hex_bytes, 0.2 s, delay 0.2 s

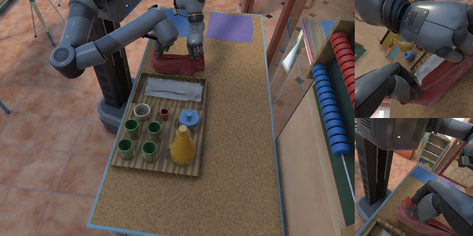R -79 718 866, -23 97 4, 14 0 99, 0, tips 22 39 123, 24 55 123, 6 50 120, -13 40 67. L 81 709 841, 22 98 -3, 13 0 99, 0, tips 23 -39 124, 24 -55 123, 6 -49 120, -13 -40 67. Base. Camera 836, 0 81 59, 100 0 0

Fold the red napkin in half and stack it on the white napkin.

7E671B8568107DE805FFF80080080080080080080080080080080080081A71D85B7DF824805FFF800800800800800800800800800800800800800800800
